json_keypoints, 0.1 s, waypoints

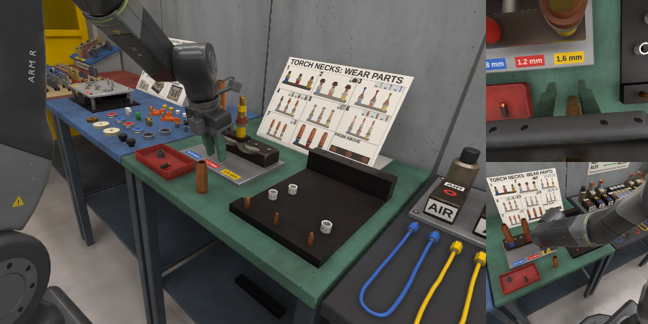R 555 96 80, 25 -2 -97, -12 -99 -1, 32. Base. Camera 56 -346 390, 73 52 -45, 60 -80 5
{"arm": {"points": [525.5, 98.5, 196.2, 558.6, 121.4, 80.2, 552.1, 69.9, 79.8]}, "base": [0.0, 0.0, 0.000]}

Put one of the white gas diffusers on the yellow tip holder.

{"arm": {"points": [524.3, 69.6, 200.0, 559.5, 94.0, 84.3, 552.2, 37.5, 84.2]}, "base": [0.7, 0.2, 0.000]}
